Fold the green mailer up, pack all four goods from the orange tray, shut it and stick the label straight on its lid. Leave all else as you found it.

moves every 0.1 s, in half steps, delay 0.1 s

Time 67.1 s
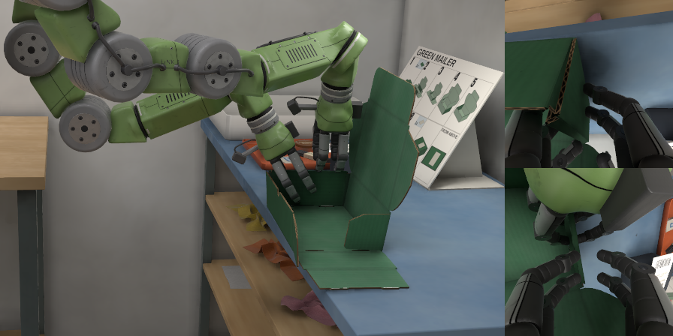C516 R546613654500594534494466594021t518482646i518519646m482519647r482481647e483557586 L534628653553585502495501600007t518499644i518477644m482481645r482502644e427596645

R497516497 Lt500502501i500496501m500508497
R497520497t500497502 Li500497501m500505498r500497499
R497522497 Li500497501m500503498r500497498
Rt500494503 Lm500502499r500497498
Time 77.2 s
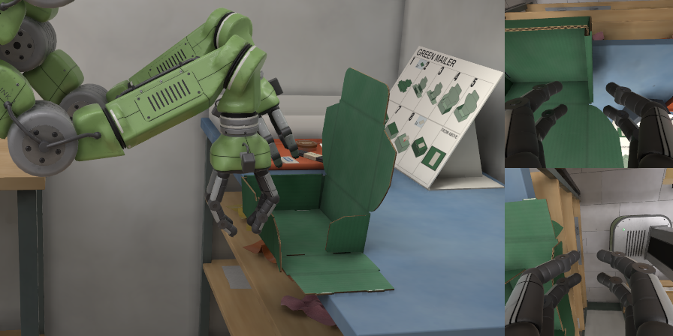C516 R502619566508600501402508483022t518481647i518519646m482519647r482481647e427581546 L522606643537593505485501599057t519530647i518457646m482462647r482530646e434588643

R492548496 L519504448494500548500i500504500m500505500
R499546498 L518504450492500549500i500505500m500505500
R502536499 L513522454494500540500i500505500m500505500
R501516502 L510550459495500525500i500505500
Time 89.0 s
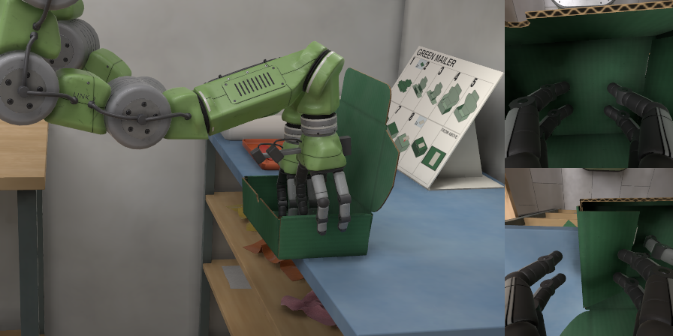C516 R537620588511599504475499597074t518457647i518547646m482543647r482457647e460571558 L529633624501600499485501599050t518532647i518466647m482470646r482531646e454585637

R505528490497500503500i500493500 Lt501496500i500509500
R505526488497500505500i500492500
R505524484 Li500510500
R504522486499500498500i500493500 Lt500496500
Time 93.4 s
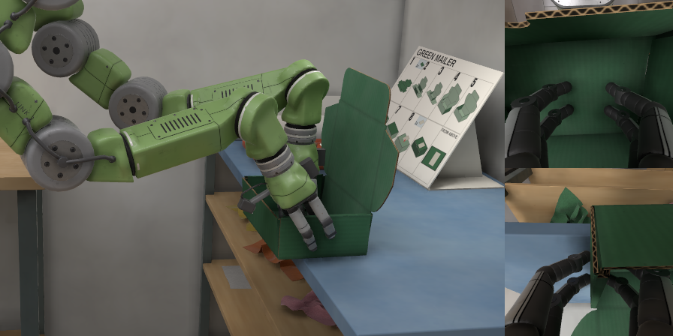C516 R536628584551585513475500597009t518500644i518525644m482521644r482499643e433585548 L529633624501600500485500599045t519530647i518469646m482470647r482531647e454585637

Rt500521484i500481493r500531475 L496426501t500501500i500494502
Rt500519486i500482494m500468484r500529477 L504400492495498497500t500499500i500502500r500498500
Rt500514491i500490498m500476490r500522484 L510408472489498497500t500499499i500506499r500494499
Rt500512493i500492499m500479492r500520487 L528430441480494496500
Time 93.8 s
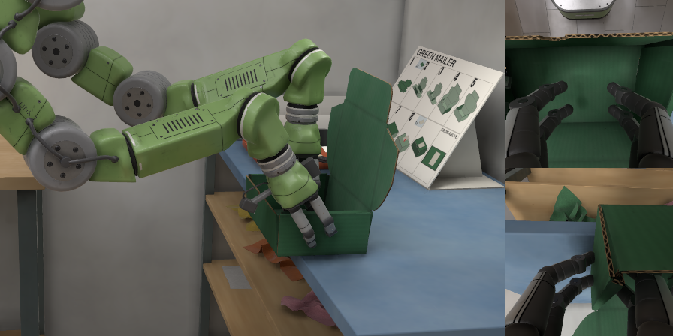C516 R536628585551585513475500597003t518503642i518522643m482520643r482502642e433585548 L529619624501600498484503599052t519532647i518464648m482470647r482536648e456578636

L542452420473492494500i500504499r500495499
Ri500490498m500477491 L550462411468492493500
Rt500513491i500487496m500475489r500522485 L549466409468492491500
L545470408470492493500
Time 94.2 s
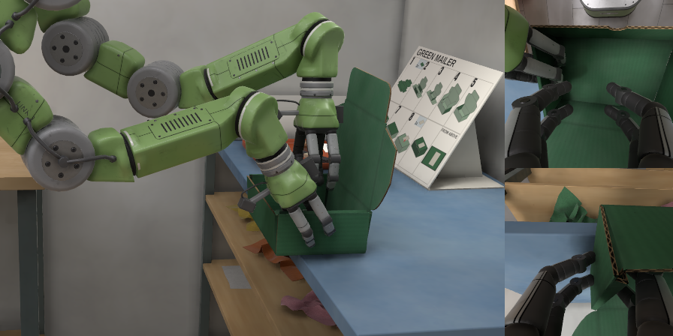C516 R536628585551585513475500597004t518503642i518523644m482521644r482501642e433585548 L538609607505598479480521596046t519531647i518469647m482469647r482531647e465575633

Rt500511493i500490497m500477491r500520487 L537482405477494493500
L531500398
L522512409
Ri500489497 L511510448
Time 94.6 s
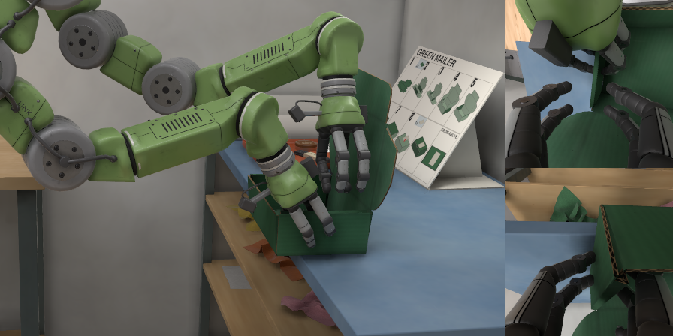C516 R536627585551585513475500597004t518503642i518524644m482521644r482501642e433585548 L546607586509594468478533592046t519531647i518469647m482469647r482530647e471571625

L502502485
L497500503497498499500
hold
Rm500477490 L497498503497500499500
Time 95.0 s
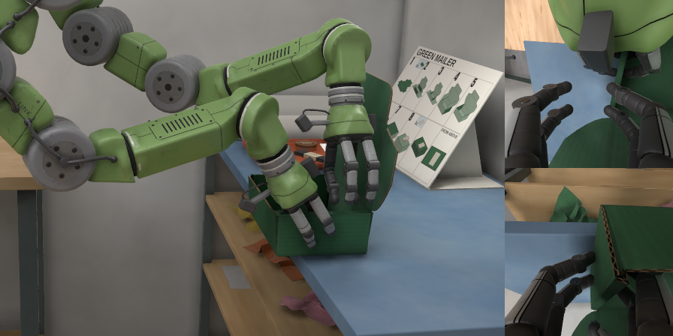C516 R536628585551585513475500597004t518503642i518524644m482521644r482501642e433585548 L547608582509594467477534591046t519531647i518469647m482469647r482530647e471571625

Rr500519488
hold
Rt500510494
L498500501
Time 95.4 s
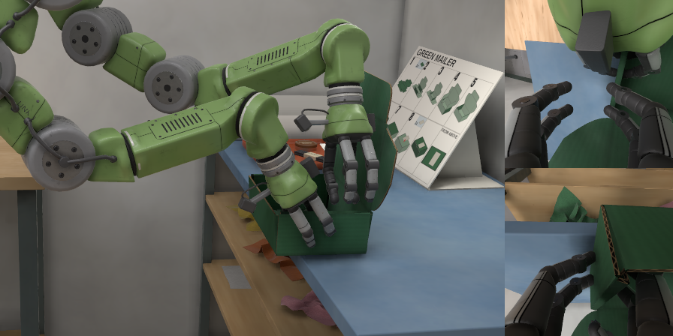C516 R536628585551585513475500597004t518503642i518524644m482521644r482501642e433585548 L547608582510594466478535591046t519531647i518469647m482469647r482530647e471572625

R496498501
Ri500488496
R496498501
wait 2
L494510506500506500500
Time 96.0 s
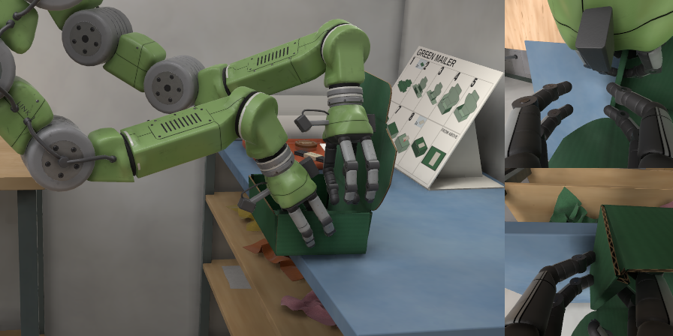C516 R536628585551585513475500597004t518503642i518524644m482521644r482501642e433585548 L548608582510594466478535591046t519531647i518469647m482469647r482530647e471572625

Rt500505497i500496499m500484494r500511494 L491522511500512500500
Rt500501499i500501500m500489496r500506497 L493524511500510500500
Rt500499500i500504501m500492497r500503499 L495518506
Rt500498501i500506501m500495498r500501500 L497516503
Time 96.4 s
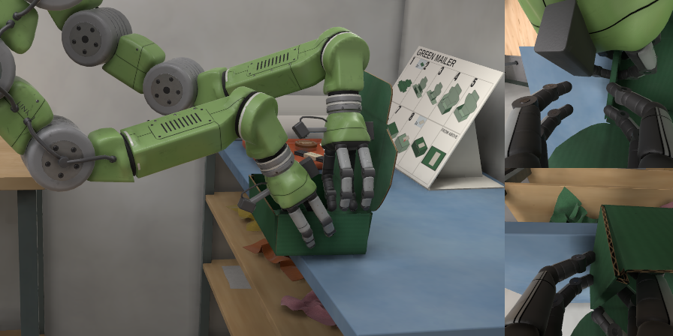C516 R536628585551585513475500597007t518502643i518525644m482521644r482500643e433585548 L547612584508594466483535592045t519530646i518469647m482469647r482530647e470573626

Rt500497502i500507501m500496499r500501500 L496518501
R498496501i500505501m500499499 L496522501
Rt500499500i500507501m500503501r500501499 L496528501r500502500
Rt500498500i500507501m500506501r500500499 Lt500505502
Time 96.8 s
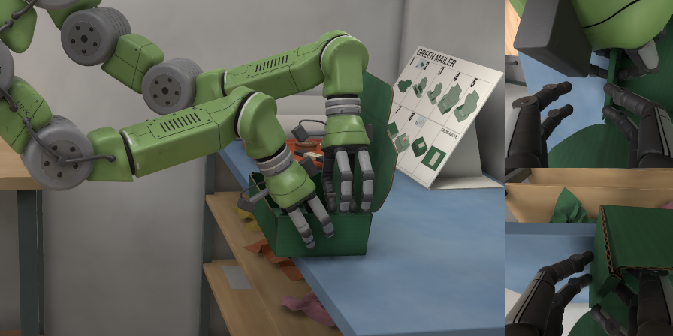C516 R535627585552585513475500597017t518499645i518532645m482522644r482497645e433585548 L547613584508594466483535592040t519525644i518469647m482469647r482527646e470573626

Rt500503500i500502501m500501502r500505499 Lt500508503r500505501
Rm500500501r500505499 Lt499510504r500507502
Rt500504500i500497500m500497500r500506499 Lt499511504r500508502
Rt500504499i500496499m500496499r500507497 L496520499t499513504r500509502
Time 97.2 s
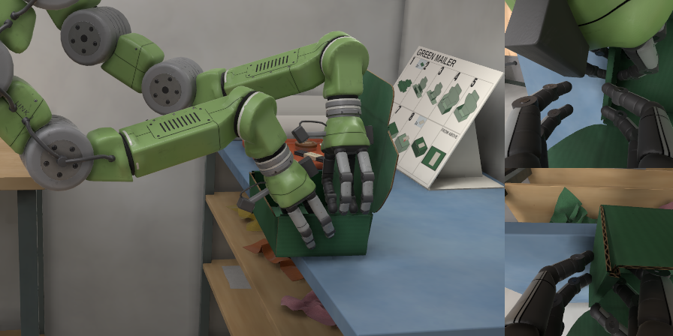C516 R536627585552585513475500597017t518501645i518534646m482524646r482498645e433585548 L547613584508594467483534592040t519525645i518469647m482469647r482527646e470573626

Rt500509495i500486497m500487496r500515492 L496504499t499513504r500509502
Rt500516490i500475493m500476491r500525484 L497486499t500514504r500509502
Rt500522484i500466487m500465482r500532475 L498468501r500507501
Rt500521484i500467486m500460478r500533473 L496454508501502497500t500509501r500501500
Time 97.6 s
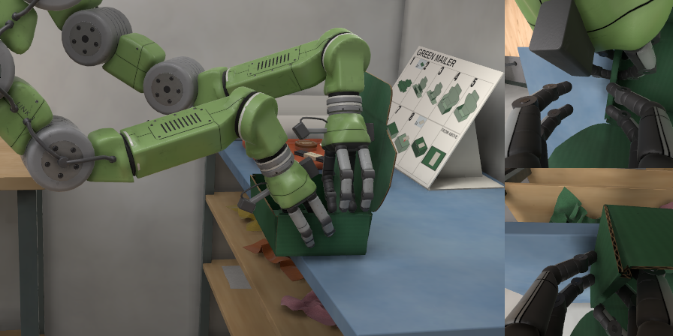C516 R536628585551585513475500597004t518506643i518525644m482522645r482503643e433585548 L547610584507594466483534592052t518537649i518469647m482469647r482535648e471572626

Rt500515490i500476492m500468485r500526481 L484460530511512494500t500498499r500496499
Rt500513491i500480493m500471487r500523484 L473474555521522493500t500493498r500495499
L467484567525526494500t500492498
L468486571528526495500
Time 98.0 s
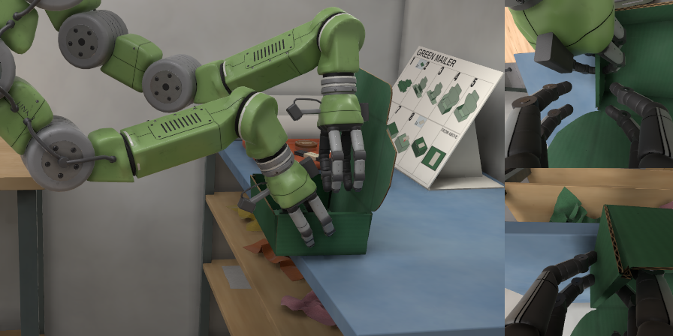C516 R536627585551585513475500597004t518506643i518525644m482522645r482503643e433585548 L543604593508597477496524597048t518533647i518469647m482469647r482532647e469572627

L470488572530526495500r500499500
R501500502 L470488572530526495500
R518498509 L467488575528526495500
R535498516500498500500 L464488580524520497500
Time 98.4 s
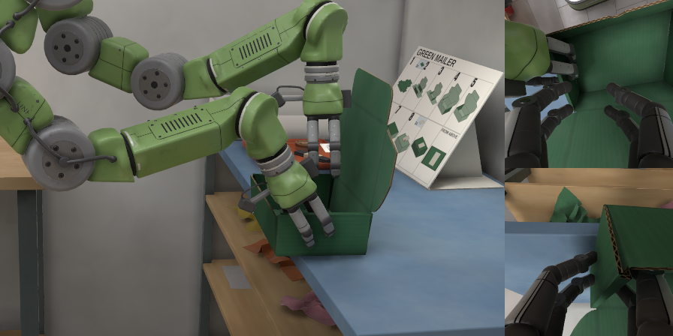C516 R537628585551585513475500597004t518506643i518525644m482522645r482503643e434585548 L536602608510599494515504599046t518531647i518469647m482469647r482531647e462571630

R546498521500496500500t500515490i500477492m500468485r500525482 L463490589516508499500
R546498521499496498500t500514491i500478492m500470486r500524483 L460492599507496502500
R546498521499496498500t500513492i500479493m500471487r500523484 L458492606501490504500
R546498521t500514490i500477491m500468485r500525482 L456492608501490504500
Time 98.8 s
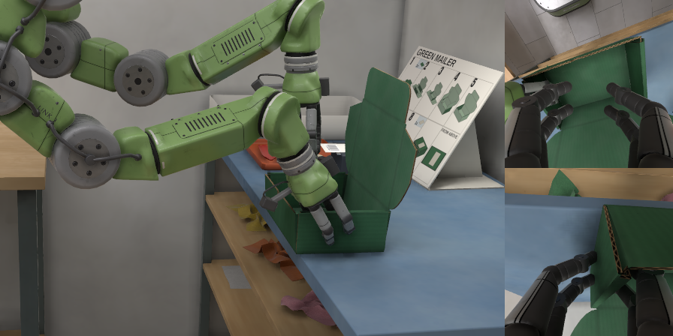C516 R547628590551585515472500596004t518505643i518525644m482522645r482503643e444585552 L529600628510599500516498599046t518531647i518469647m482469647r482531647e453571637

R546496519500496500500t500517488i500473489m500464482r500528479 L456492608501490504500
R541496517t500520485i500468486m500461478r500532474 L458494599501490504500
R526496511t500521484i500467484m500459476r500533472 L472496563501492504500
Rt500519487i500470487m500462480r500530476 L487498525
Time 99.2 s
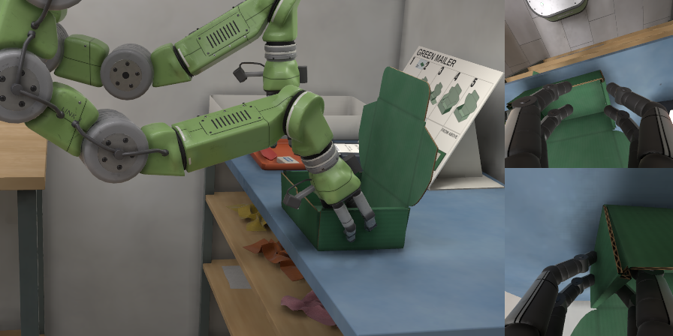C516 R556627593551585516470500596003t518506643i518525644m482522645r482503643e452583555 L521598646509600500509499600046t518531647i518469647m482469647r482531647e446570644

Rt500513491i500479492m500470486r500523484
Rt500512492i500480493m500471487r500523485
hold
hold
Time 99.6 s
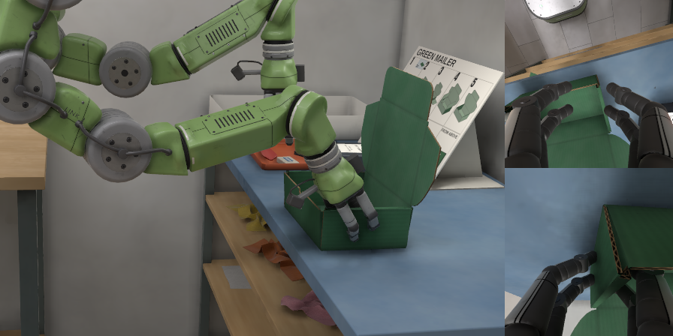C516 R556627593551585516471500596004t518505643i518525644m482522645r482502644e452583555 L521598647508600501509498600046t518531647i518469647m482469647r482531647e446569644

R492500513500510500500t500507496i500489497m500484495r500512493e503502501 L482496543500496500500t500505500i500495500m500494500r500505500e483488514
R486500521500522500500t500501500i500499500m500499500r500501500 L464494585498490501500t500511500i500489500m500489500r500511500
R485498519499518498500t500499500i500501500m500501500r500499500 L454490607498488501500t500516500i500484500m500484500r500516500
R490492509t500499500i500501500m500501500r500499500 L454492607499488503500t500518500i500482500m500482500r500518500
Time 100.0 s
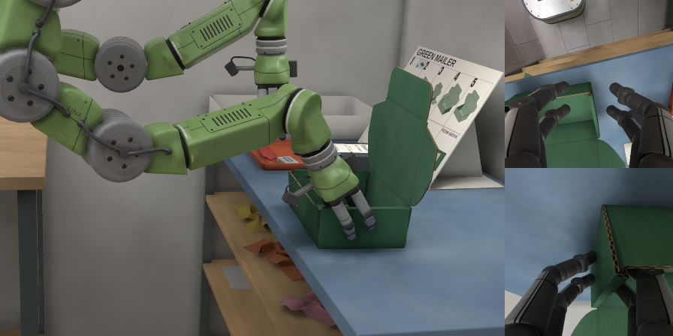C516 R554627596552584511480500598006t518504644i518526645m482524645r482501644e452584557 L515597660508600500504499600064t518541647i518460647m482460647r482539647e441567649

R490462501t500498499i500502499m500501499r500498499 L456490606501488502500t500518500i500481500m500481500r500519500
R486430496t500498499i500502499m500502499r500498499 L457492604501490502500t500518500i500481500m500481500r500519500
R481412493t500484501i500510501m500509500r500485501 L457490604501490504500t500517499i500481499m500481499r500519499
R479410492501500502500t500469502i500515502m500518501r500476502 L457490604501488504500t500514500i500483499m500483499r500518499
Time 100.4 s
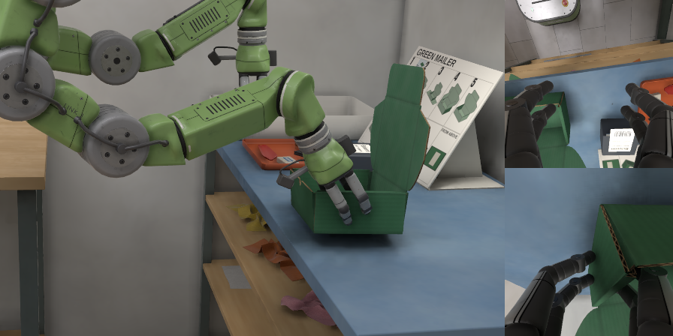C516 R552616596553584510481500598014t518499643i518529644m482527645r482498644e451581557 L506596682506600500496500600110t518563647i518438647m482438647r482562647e437564655

R470424484499494503500t500470503i500518502m500520501r500473503 L455490604501488502500
R464446472495486506500t500481502i500512501m500512501r500480502 L456490606501488502500t500507500m500494500r500506500
R468470458490478507500i500505500m500503500 L455490604501488502500
R477488446488472508500i500499500m500497500 L457490604501490502500t500502499
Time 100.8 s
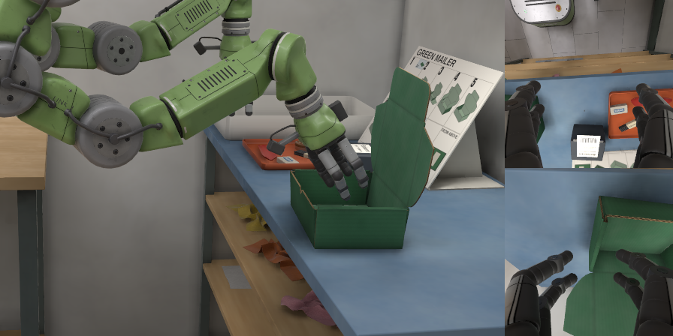C516 R545604591550586512472503596060t518470646i518546646m482544646r482472647e448578554 L497594704505600500487501599126t518574647i518426646m482426646r482574646e437561663

R481500441487466511500i500497500m500495500 L459492603501490502500
R483502438487466511500i500496500m500495500 L461492596503490503500
R483502440485466511500i500495500m500495500 L473494561503492501500
R483502440484468509500i500495500m500495500 L488496523
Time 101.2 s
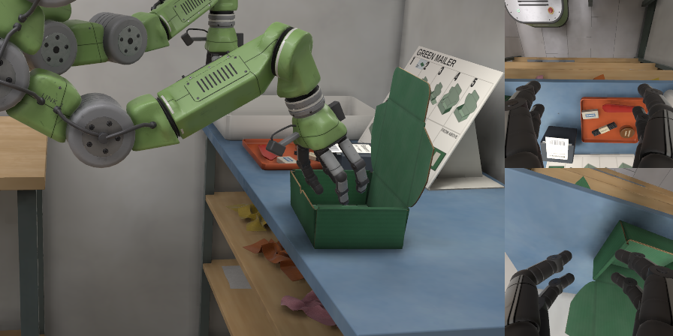C516 R542604579541590514450509586056t518470647i518542646m482539646r482470647e447577551 L490593723503600499481501598126t518574646i518426646m482426647r482574647e437558671

R483500438486468509500i500495500m500495500
R483500438487468511500i500495500m500495500
R483502440487468511500i500495500m500495500
R484502442487466511500i500495500m500496500
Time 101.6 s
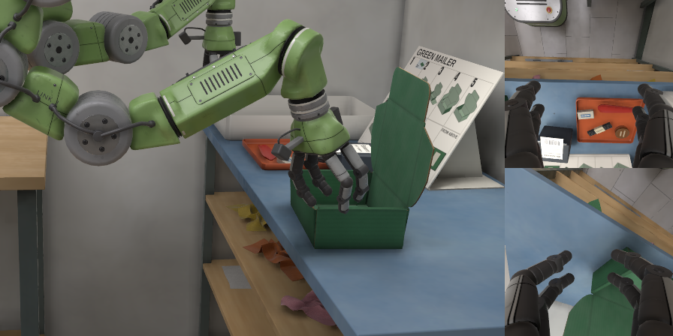C516 R538605566531594514430513571051t518470647i518537646m482533646r482470647e448575549 L489593723504600500481501598126t518574646i518426646m482426647r482574647e437558671

R484502442486466509500i500495500
R482500443486468509500i500495500 L497498499
R481500441486468509500
R483500440485468511500
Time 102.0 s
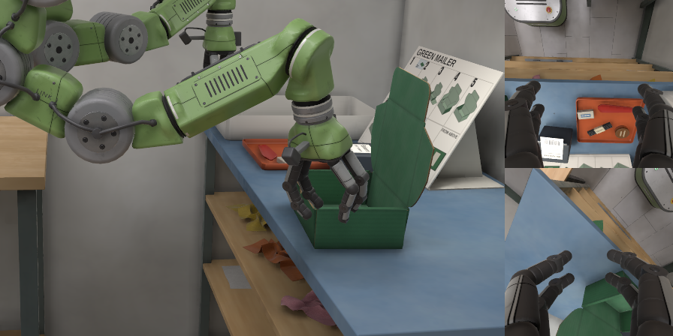C516 R535605555522597511415514551045t518470647i518531646m482531646r482470647e449574547 L489593723503600500481501598126t518574646i518426646m482426647r482574647e437558671

R484502442485468511500
R484502442486468509500
R482502443486466509500
R483500447486470509500
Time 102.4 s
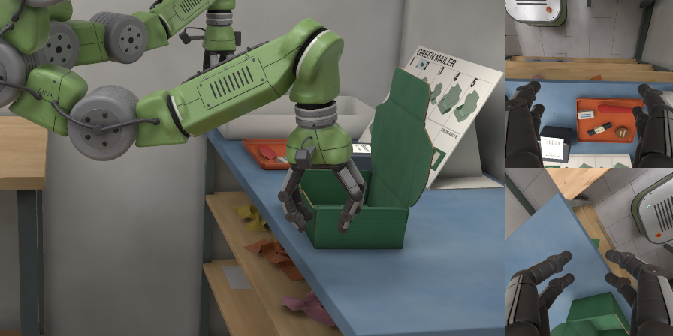C516 R532606542514599505405512527045t518470647i518531646m482531646r482470647e452572545 L489593723503600500481501598126t518574646i518426646m482426647r482574647e437558671

R489500466491480505500
hold
hold
R498498501
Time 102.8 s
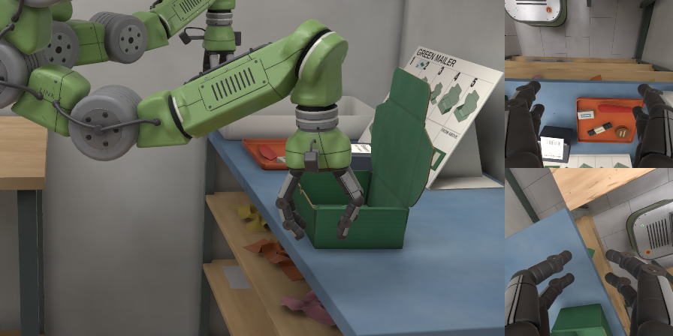C516 R530606538511599503402510518045t518470647i518531646m482531646r482470647e452572544 L489593723503600500481501598126t518574646i518426646m482426647r482574647e437558671

hold
B506502500
B517506500
B530511500
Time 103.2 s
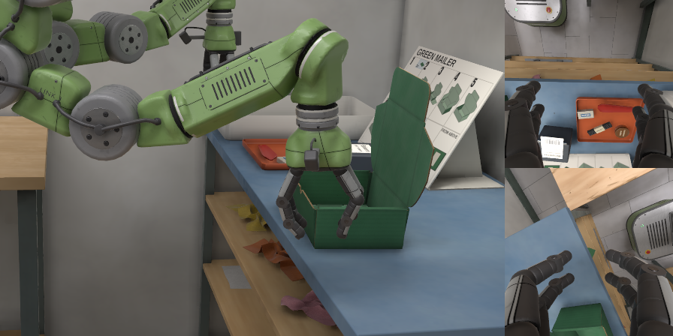C516 R532605539512599503402511518045t518470647i518531646m482531646r482470647e455572546 L491592724504600500481500598126t518574646i518426646m482426647r482574647e440558673

B540514500
R511504507499500503500 B547516500
B551518500
R500500500 B551518500
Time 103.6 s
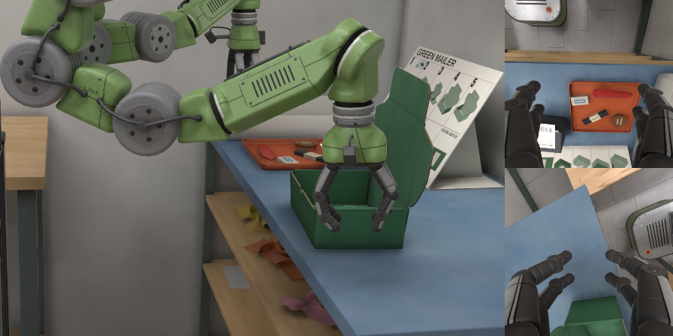C516 R550606550510599502402510518045t518470647i518531646m482531646r482470647e472572556 L509593735503600500481501598126t518574646i518426646m482426647r482574647e457558683

B548517500
B541514500
B532511500
B520507500
